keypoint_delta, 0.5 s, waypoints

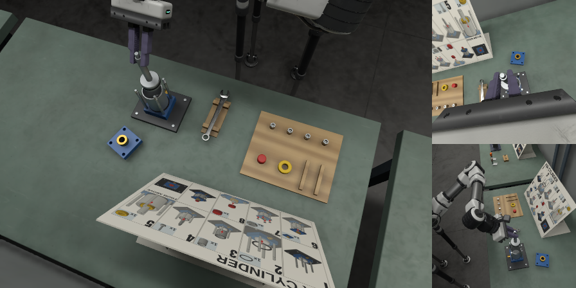R -193 495 371, -23 75 -62, -94 0 35, 15. Base. Camera 747, -5 94 33, 100 5 0

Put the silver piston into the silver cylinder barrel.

R490502508493500503507500497 B500500500
